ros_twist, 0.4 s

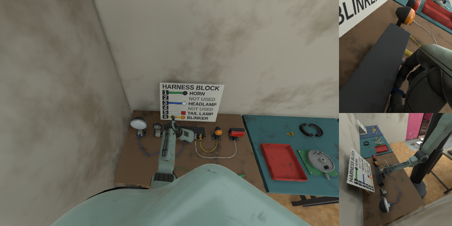R 297 -518 33, 15 -10 -98, -83 -55 -7, 0, tips 20 42 128, 26 67 131, 8 54 76, -13 52 67. Base. Head -51 52. Camera 76 -58 973, 39 -48 -79, -78 -63 0

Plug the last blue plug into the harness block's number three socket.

twist: {linear: {x: 0.000, y: -0.001, z: -0.001}, angular: {x: 0.00, y: 0.00, z: 0.00}}
gripper: {position: 0.000}
thumb: {thumb_x: 0.000, thumb_y: 0.000, thumb_z: 0.000}
index: {index_x: 0.000, index_y: 0.000, index_z: 0.000}
middle: {middle_x: 0.000, middle_y: 0.000, middle_z: 0.000}
ring: {ring_x: 0.000, ring_y: 0.000, ring_z: 0.000}
cmd_vel: {linear: {x: 0.000, y: 0.000}, angular: {z: 0.000}}
head: {pan: 0.00, tilt: 0.00}
